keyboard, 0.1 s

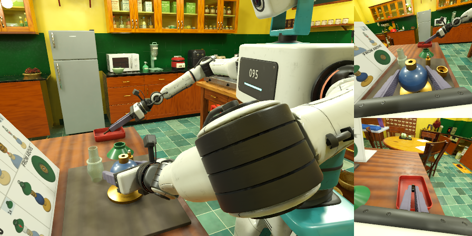R -316 392 1051, -83 53 -18, -21 0 98, 11. L -167 358 605, -57 34 75, 79 0 61, 85. Base. Camera 435, 0 31 95, 100 1 0

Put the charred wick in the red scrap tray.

R> f2 x5 L> x9
